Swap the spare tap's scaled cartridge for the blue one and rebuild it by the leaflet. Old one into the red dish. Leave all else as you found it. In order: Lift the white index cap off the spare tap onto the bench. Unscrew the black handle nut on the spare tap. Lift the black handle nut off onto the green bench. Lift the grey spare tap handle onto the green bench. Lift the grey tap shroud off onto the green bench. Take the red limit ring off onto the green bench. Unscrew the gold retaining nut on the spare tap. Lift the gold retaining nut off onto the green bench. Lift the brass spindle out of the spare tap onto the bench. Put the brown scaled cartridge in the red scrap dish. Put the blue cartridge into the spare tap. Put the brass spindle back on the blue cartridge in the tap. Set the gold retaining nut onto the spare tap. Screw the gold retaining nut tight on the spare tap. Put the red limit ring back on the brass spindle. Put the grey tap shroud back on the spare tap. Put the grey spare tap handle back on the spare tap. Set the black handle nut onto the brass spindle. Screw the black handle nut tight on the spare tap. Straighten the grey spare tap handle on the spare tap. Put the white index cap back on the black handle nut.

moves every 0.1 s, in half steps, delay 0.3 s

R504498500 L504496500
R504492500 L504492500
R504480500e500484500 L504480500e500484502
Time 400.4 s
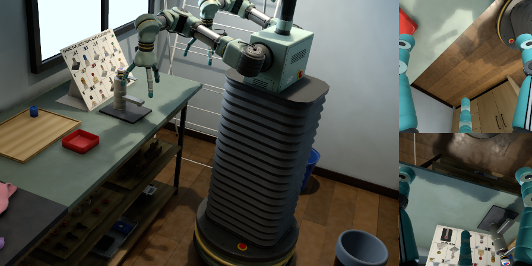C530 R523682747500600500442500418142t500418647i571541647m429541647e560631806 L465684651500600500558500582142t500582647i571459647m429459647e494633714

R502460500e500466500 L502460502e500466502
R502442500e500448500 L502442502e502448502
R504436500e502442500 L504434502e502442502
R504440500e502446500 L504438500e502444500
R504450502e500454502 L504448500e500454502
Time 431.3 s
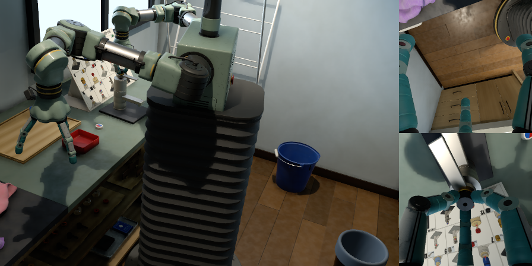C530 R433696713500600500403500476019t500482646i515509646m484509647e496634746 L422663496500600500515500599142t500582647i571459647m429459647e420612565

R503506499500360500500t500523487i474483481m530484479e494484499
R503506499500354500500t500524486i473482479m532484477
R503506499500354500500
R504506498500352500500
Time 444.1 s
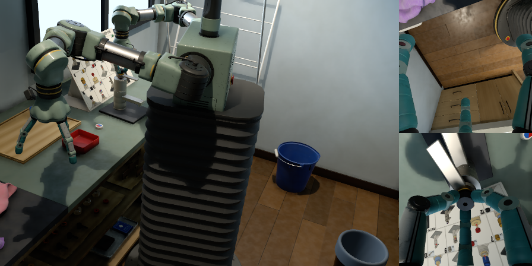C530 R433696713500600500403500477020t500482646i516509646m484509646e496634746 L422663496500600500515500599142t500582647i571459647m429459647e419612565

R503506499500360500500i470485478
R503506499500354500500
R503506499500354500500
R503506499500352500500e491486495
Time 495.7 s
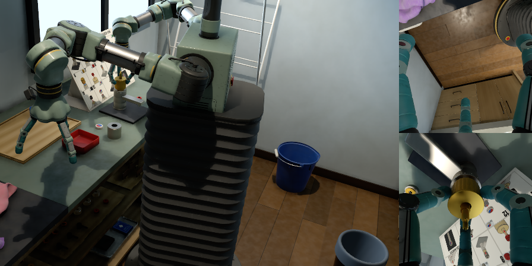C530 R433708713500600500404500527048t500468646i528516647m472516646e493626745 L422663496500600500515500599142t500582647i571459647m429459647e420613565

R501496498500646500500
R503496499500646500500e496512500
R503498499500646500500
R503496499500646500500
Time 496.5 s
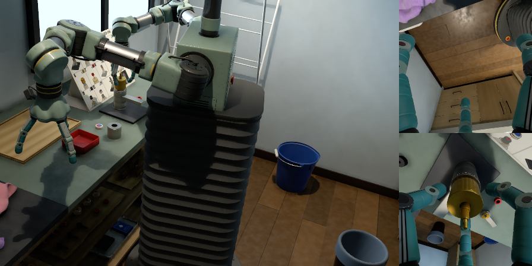C530 R433708714500600500532500595064t500461646i535520647m465520646e494632746 L422662496500600500515500599142t500582647i571459647m429459647e419612565

R503496499500646500500
R502496497502646501500
R502496497500646500500
R502498497500646500500
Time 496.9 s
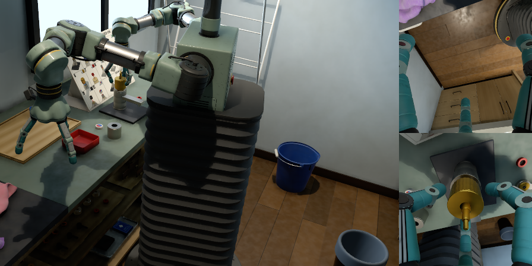C530 R433708713500600500594500535064t500461646i535520647m465520646e495635746 L422663496500600500515500599142t500582647i571459647m429459647e419612565

R501498498500646500500e497514498
R503498499500646500500
R501496498500646500500
R502496497500646500500
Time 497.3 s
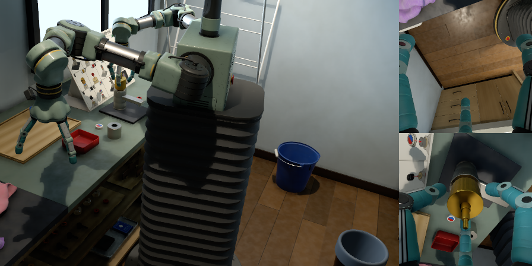C530 R433708713500600500580500439064t500461646i535520647m465520646e495637746 L422663496500600500515500599142t500582647i571459647m429459647e419612565

R502496497500646500500
R503496499500648500500
R501496498500648500500e495512497
R503498499500646500500
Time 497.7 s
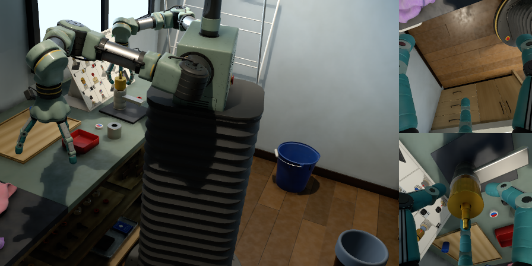C530 R433708714500600500514500401064t500461646i535520647m465520646e496640746 L422663496500600500515500599142t500582647i571459647m429459647e419612565

R501498498500638500500t500503500i496498500m503498500
R503498499500598500500t500504500m504498500
R502496497500552500500i496497500m504498500
Rt500504500i496497500m504498500
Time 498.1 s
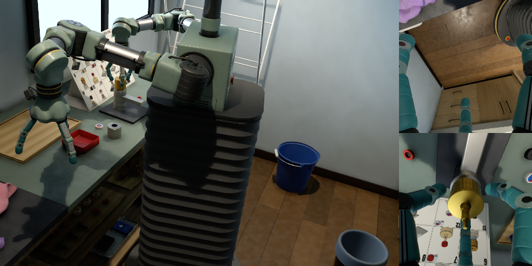C530 R433708713500600500431500427064t500461646i535520647m465520646e496643746 L422663496500600500515500599142t500582647i571459647m429459647e419612565

Rt500504500i496497500m504498500
Rt500504500i496498500m504498500
Rt500504500i496498500m504498500
Rt500504500i499500500m504498500
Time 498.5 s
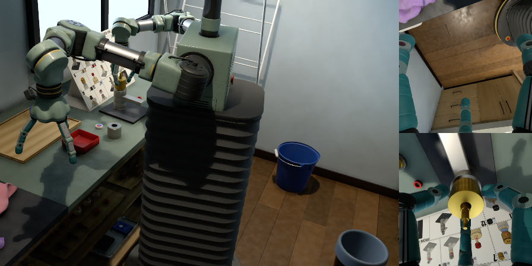C530 R433708713500600500403500474054t500465646i530517647m469518646e496644746 L422663496500600500515500599142t500582647i571459647m429459647e419612565

R503498499500492500500t500507498i489494496m510494497
R503498499500454500500t500521491i472484485m527484486
R501498498500410500500t500532483i459476471m540477472
R501496498500378500500t500534482i458475469m542477469
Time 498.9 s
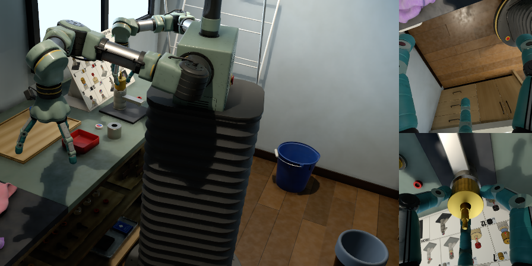C530 R433708713500600500403500474048t500469647i528516647m472516647e496644746 L422663496500600500515500599142t500582647i571459647m429459647e419612565

R501496498500366500500t500533482
R501494498500364500500i460476470
R501494498500362500500
R501494498499362502500
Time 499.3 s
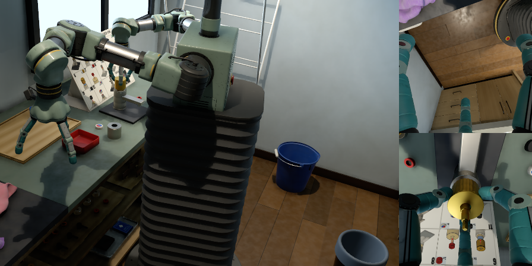C530 R433708713500600500430500429043t500471645i525515646m473514646e496643746 L422663496500600500515500599142t500582647i571459647m429459647e419612565

R502494497499362502500
R502496497500364500500e489478499
R502496497502364501500
R502496497502364501500
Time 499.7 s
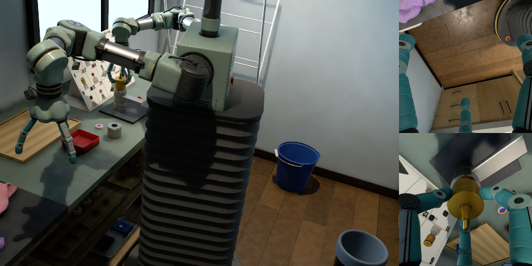C530 R433708714500600500506500400043t500471645i525515646m473514646e496641746 L422663496500600500515500599142t500582647i571459647m429459647e419612565

R502496497500362500500m543479469
R502496497500362500500
R502496497500362500500
R505496496500364500500
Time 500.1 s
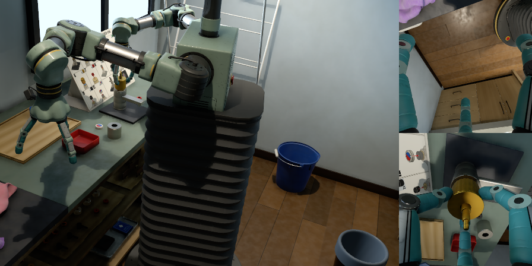C530 R433708714499600500578500437043t500471645i525515646m473514646e495637746 L422663496500600500515500599142t500582647i571459647m429459647e419612565

R504496498500364500500
R504496498500364500500
R504496498500364500500e490482497 Le499504502
R504496498500364500500
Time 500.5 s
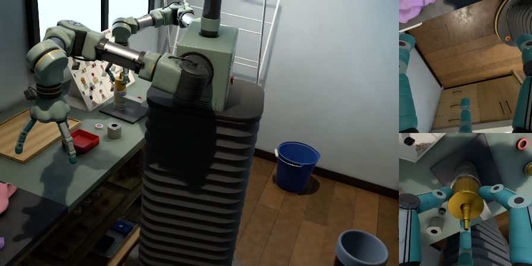C530 R433708713500600500599500515043t500471645i526514646m474515646e494635746 L422663496500600500515500599142t500582647i571459647m429459647e419612565

R504496498500364500500
R504496498500362500500
R503496499500362500500
R503496499500362500500
